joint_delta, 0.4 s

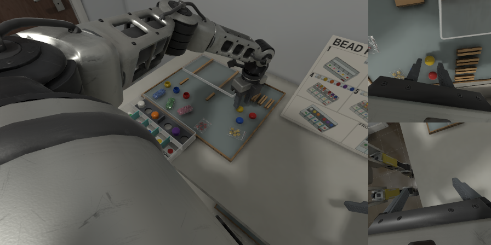R joints 93 55 -116 120 -81 43 -39, 350 -111 943, -4 50 -86, 100 8 0, 110. L joints 78 31 -106 53 -85 66 100, 561 277 846, 0 0 -100, 98 -21 0, 39. Torso joints 476. Base. Head 50 53. Camera 88 57 1341, 39 46 -80, 77 -64 0

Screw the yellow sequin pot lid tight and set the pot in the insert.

L471478502459500479483500
